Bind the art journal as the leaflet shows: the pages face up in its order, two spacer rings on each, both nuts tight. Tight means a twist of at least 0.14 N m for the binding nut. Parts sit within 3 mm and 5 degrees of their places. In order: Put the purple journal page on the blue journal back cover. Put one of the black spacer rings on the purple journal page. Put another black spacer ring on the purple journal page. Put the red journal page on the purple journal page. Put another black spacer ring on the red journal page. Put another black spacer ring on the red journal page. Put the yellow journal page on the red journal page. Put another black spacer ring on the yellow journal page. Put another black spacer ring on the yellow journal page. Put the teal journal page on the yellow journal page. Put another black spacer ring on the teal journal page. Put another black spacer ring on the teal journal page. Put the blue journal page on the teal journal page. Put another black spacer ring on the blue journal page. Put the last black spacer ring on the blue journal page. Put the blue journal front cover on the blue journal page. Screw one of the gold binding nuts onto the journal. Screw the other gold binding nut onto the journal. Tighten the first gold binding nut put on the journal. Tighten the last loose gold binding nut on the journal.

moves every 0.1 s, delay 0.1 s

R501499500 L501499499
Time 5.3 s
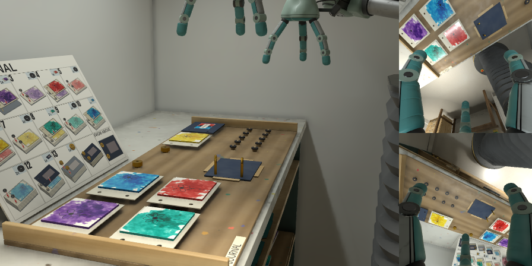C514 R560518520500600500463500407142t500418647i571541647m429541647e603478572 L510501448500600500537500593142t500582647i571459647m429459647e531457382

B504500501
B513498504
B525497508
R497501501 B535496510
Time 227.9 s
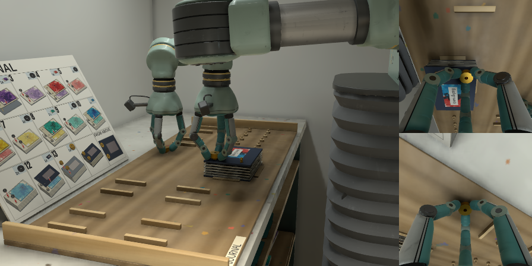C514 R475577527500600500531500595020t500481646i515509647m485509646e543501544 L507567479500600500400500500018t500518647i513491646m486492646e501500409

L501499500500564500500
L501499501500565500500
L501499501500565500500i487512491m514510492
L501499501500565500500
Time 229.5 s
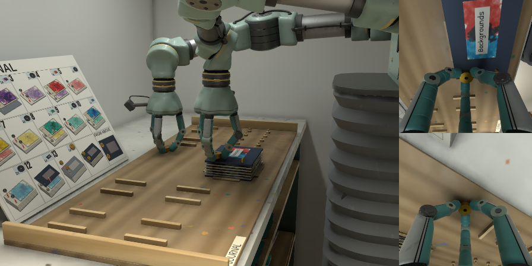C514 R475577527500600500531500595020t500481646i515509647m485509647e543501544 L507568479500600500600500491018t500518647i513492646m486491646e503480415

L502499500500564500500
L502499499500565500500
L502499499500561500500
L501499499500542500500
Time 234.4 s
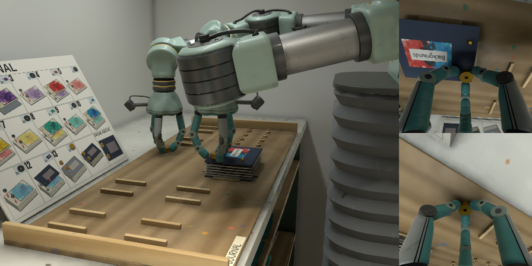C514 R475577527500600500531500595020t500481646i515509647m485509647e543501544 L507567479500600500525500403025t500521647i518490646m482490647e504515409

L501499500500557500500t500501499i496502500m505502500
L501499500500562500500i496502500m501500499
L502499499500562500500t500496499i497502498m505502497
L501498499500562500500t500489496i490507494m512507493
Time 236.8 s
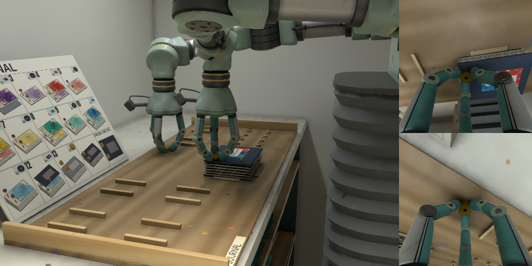C514 R475577527500600500531500595020t500481646i515509647m485509647e543501544 L507568478500600500506500600017t500518646i513490646m487492646e501488412

L501498501500532500500
L501498501500532500500
L502498501500531500500
L502499501500531500500
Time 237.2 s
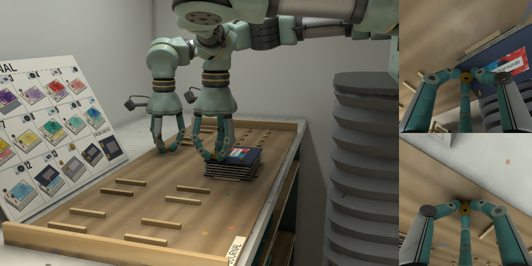C514 R475577527500600500531500595020t500481646i515509647m485509647e543501544 L507568478500600500544500590017t500518646i513490645m487492646e502485413

L502499501500531500500
L502499501500531500500
L502498501500531500500
L502498501500531500500
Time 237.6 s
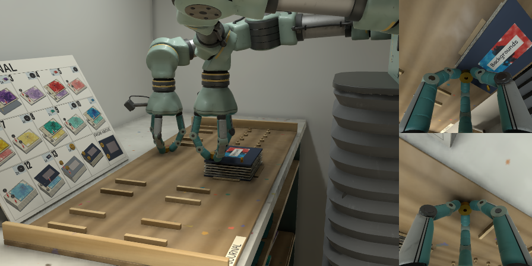C514 R475577527500600500531500595020t500481646i515509647m485509647e543501544 L507568478500600500575500566017t500518646i513490646m487492646e502483413

L502498501501531500500i484516488m516514489
L503498501500531500500
L503498501500531500500
L503498501500531500500
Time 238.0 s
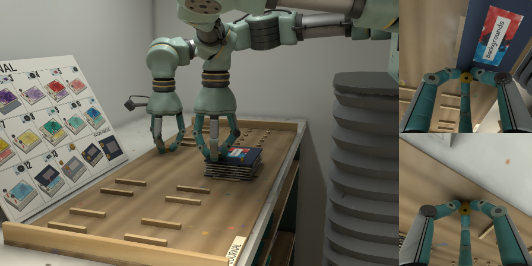C514 R475577527500600500531500595020t500481646i515509647m485509647e543501544 L507568479500600500594500533017t500519646i513491645m487492646e502481414

L502499500500531500500
L502499500500532500500
L502499500500532500500
L502498500500531500500t500487494i491511494m510510494
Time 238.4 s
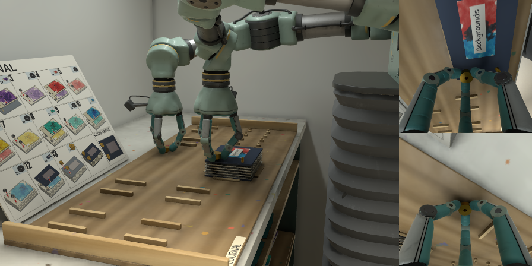C514 R475577527500600500531500595020t500481646i515509647m485509647e543501544 L507568479500600500600500494017t500519646i513491645m487492646e503479415

L502498500500531500500
L502498500500531500500t500486493
L502499500500531500500i490512493
L502499499500531500500t500484492i489514492m513510492
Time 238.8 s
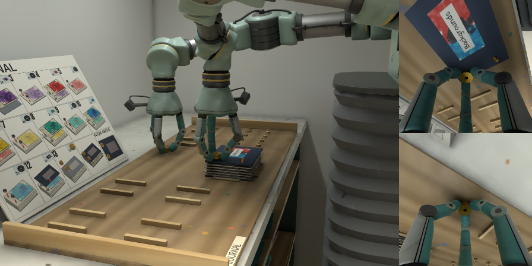C514 R475577527500600500531500595020t500481646i515509647m485509647e543501544 L507568479500600500590500456018t500519646i513490646m486493646e503478416

L502498499500531500500t500482491i487516490m516511490
Ri493495496m507497496 L501498499500530500500t500483491i486516489m518510489
Ri495495497m506498497 L500498499500524500500t500486493i487510492m518508490
Rt500503499i496496498m505498498 L500499500500517500500t500485492i485510490m522508488
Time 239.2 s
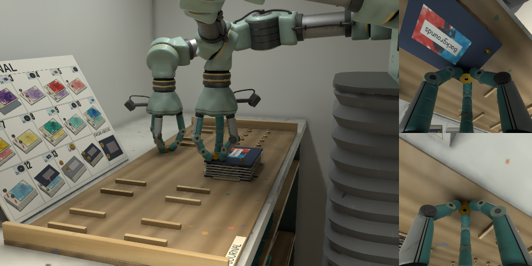C514 R475577527500600500531500595019t500481646i514508647m486508646e543501544 L507568479500600500568500426017t500517645i513494645m483496646e503476416

L500499500500512500500t500484491i484512489m523507487
Ri494496497 L501499500500511500500t500485492i485512490m521505489
L501499500500511500500t500484492i483514488m523506488
L501498500500510500500i483515488m524505488
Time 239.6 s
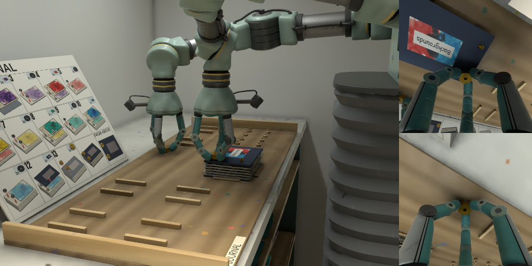C514 R475577527500600500531500595020t500480647i515508647m485509647e543501544 L507568479500600500555500416017t500516645i514491646m483497646e503476416

L501499500500507500500m524504488
Lm525503488
hold
Li484517488m525502488
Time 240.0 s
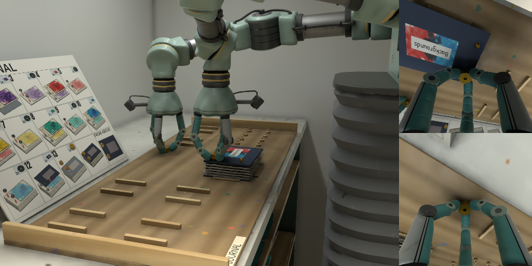C514 R475577527500600500531500595020t500480647i515508647m485509647e543501544 L507568479500600500548500412017t500516645i514490646m483497646e503476416

Lm526501488
hold
Lm526500488
Lt500488494i486512491m521502490
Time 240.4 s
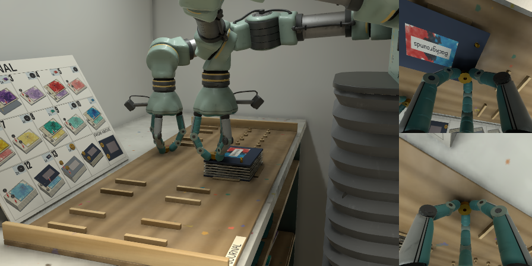C514 R475577527500600500531500595020t500480647i515508647m485509647e543501544 L507568479500600500548500412017t500516645i514490646m484496646e503476416

Rt500505498m504497498 L502498500500499500500t500495498i495506497m508501497
L502498500500495500500t500501500i501500500m499500500
L502498500500480500500t500502500i501499500m498499500
L502499500500463500500t500503500i502499500m498498500
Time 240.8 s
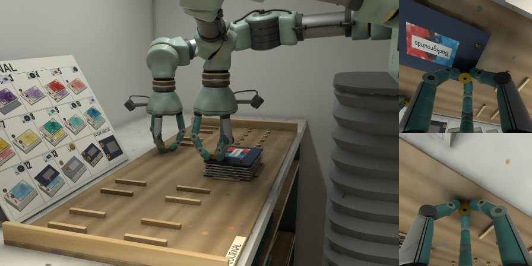C514 R475577527500600500531500595020t500481647i515508647m485509647e543501544 L507568479500600500556500417021t500518646i515489646m481496647e503476416

L501499500500451500500t500503500i503499500m498498500
L501499500500446500500i502499500
L501499499500445500500t500501500
L501498500500445500500i502500500m499498500
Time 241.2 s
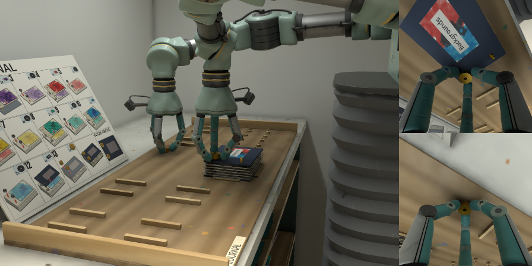C514 R475577527500600500531500595020t500481647i515508647m485509647e543501544 L507568479500600500594500467026t500521646i517488646m480494647e503479415

L501498500500446500500t500501501m499496500
L501498500500448500500t500502501i502500500m500496500
L502499499500463500500m500497500
L501499499500481500500
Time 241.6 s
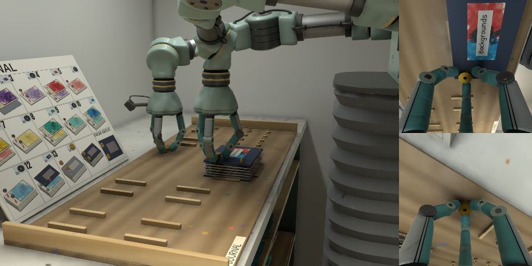C514 R475577527500600500531500595020t500481647i515508647m485509647e543501544 L507567479500600500596500528029t500522646i519488646m479490647e502481414

Lt500501500i501500500m500499500
L501498500
hold
Lm500499500
Lt500495500i496502500m505502500
L501499500500503500500
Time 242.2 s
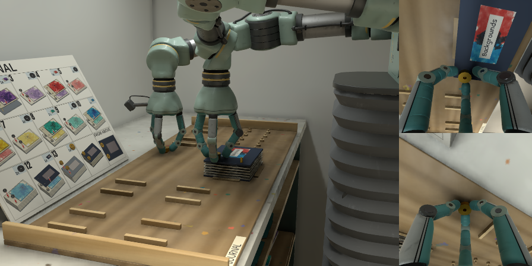C514 R475577527500600500531500595020t500481647i515508647m485509647e543501544 L507567479500600500595499532031t500523646i520488646m480489647e502481414

L501499500500507500500i496502500
L501499500500516500500t500495500i496503500m505503500
L501499499500524500500i501500500m501500500
L501499499500530501500t500499499i498502499m503502498
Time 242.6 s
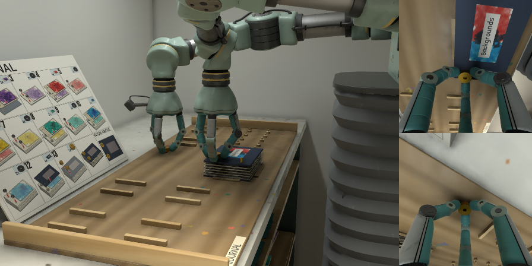C514 R475577527500600500531500595020t500481647i515508647m485509647e543501544 L507567479501600500598499520021t500517647i517490647m483491648e502481414

L501499500500531501500t500493496i490506494m512506493
L501499500500531500500t500487493i482511490m519510489
L501499500500531500500t500489495i485509492m516507492
L501498500500531500500m516505492
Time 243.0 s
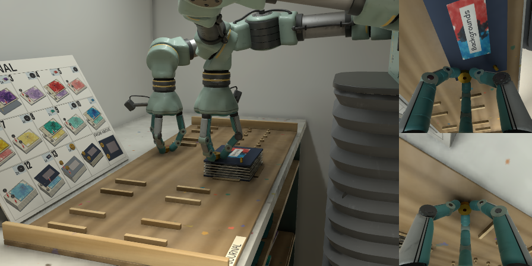C514 R475577527500600500531500595020t500481647i515508647m485509647e543501544 L507568479500600500598500482018t500516646i515490646m484494646e503479415

L501498500500531500500t500490495i487511492m517503492
L501498500500531500500t500488494i486514491m520502491
Ri495496498m504496498 L501498501500529500500t500486493i485518489m523502489
L501498501500523500500t500485492i485520488m525501488
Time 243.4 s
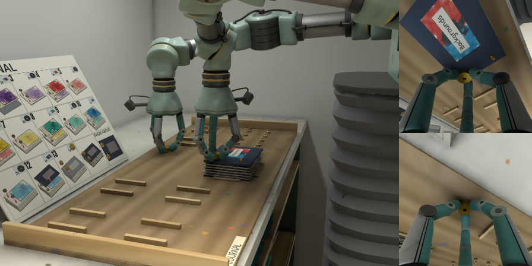C514 R475577527500600500531500595020t500481647i515508647m485509647e543501544 L507568479500600500584500446018t500516646i513486645m484497645e503477416

L501498501500516500500i485521488m525500488
L501499500500495500500i486522488m526498488
Li487522488
Li487523488m526497488
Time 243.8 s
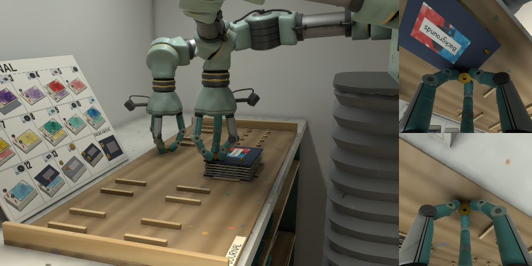C514 R475577527500600500531500595020t500481647i515508647m485508647e543501544 L507568479501600500578499438017t500515645i513487645m484497645e503477416

hold
hold
Li486523487m526497488
R502497500 Lt500490495i489516492m518502492
R502490500 L502498500t500497498i497505498m506499498
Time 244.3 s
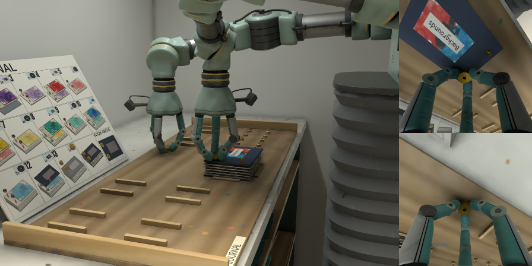C514 R475577527500600500531500595020t500481647i515508647m485508647e543501544 L507568479501600500581499441018t500516645i514488646m484496645e503477416

R503481499 L502496500t500501500i501500500m499499500
R505467497t500506498i495495497m505497498 L501488497t500502500i502499500m498498500
R510459492500499500500 L499481491t500503500i503499500m498498500
R520461480500493500500 L494476475t500504500i504499500m497497500
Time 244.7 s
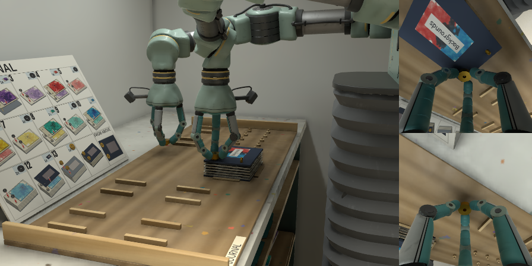C514 R476568526500600500531500595020t500481647i515508647m485508647e544495546 L506564478501600500581499441023t500518646i516486646m482495646e503475414

R530470466500485500500 L490477459t500512500i511496500m490491500
R538483456500472500500 L486481446t500512501i510497501m491491501
R540492452500462500500i494495497m506496498 L484484440m493492501
R542498452500456499500t500507497m506496497 L483485438i504500500
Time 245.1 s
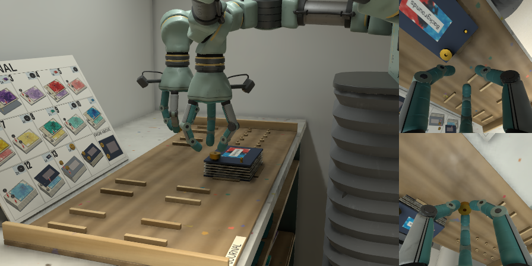C514 R488560512499600500502500600020t500481647i515508647m485508647e546487551 L502558461501600500581500441045t500530646i526483647m473487646e505470396

R542499453500454499500i493494496 L483485438
R543499453500453499500 L484485439
R543499453499453499500m506496497 L485486440m500499500
R543499453499454499500 L485486442
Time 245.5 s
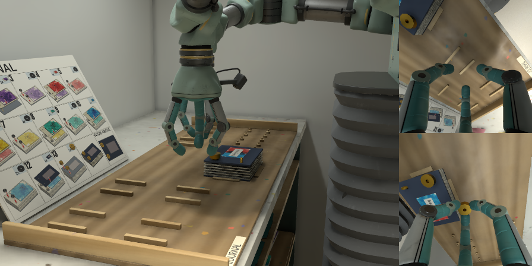C514 R503560495500600500446500584020t500481647i514508647m485508647e545484548 L495552438501600500581500441048t500531647i528484647m472485647e511467375

R543498454499455500500 L486487447
R540499457500458500500 L489488458
R536501462500463500500 L493491471
R527504472500475499500 L497495485
